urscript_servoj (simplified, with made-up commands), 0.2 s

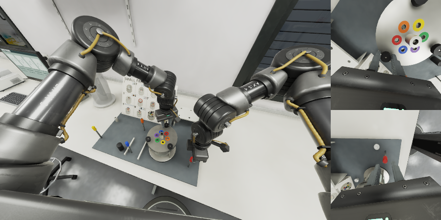R joints 103 10 -108 135 -70 -2 121, 345 -101 183, 0 0 -100, -100 -3 0, 32. L joints 111 -2 -131 95 -47 18 -147, 512 42 171, 0 0 -100, -45 89 0, 30. Torso joints 891. Base. Camera 130 8 688, 69 7 -72, 10 -99 0
right: servoj([1.7915, 0.1795, -1.8858, 2.3611, -1.2237, -0.0403, 2.1099])
right: rq_move(181)
left: servoj([1.9454, -0.0408, -2.2904, 1.6563, -0.8120, 0.3163, -2.5623])
left: rq_move(186)
set_torso([0.891])
set_base([0.000, 0.000, 0.0000])

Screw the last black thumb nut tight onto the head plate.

right: servoj([1.7915, 0.1790, -1.8857, 2.3599, -1.2238, -0.0397, 2.1093])
left: servoj([1.9555, -0.0483, -2.3061, 1.6577, -0.7932, 0.3243, -2.6616])
left: rq_move(160)
set_base([0.000, 0.000, -0.0003])
